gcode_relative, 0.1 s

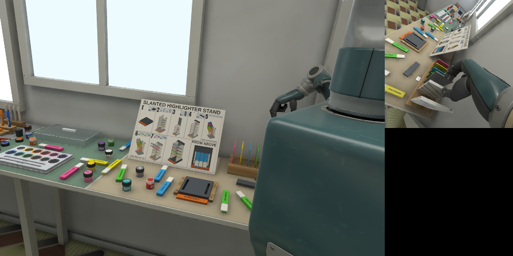R 410 -667 269, 1 2 -100, 88 48 2, 27, tips 15 25 124, 24 68 125, 6 68 125, -10 40 66, -22 39 60. Base. Camera 0 347 542, 63 -70 -32, -72 -69 8

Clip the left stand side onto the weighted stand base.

G91 G1 X-0.8 Y-2.5 Z-1.1 A-0.1 B-0.1 C0.2 S27.6
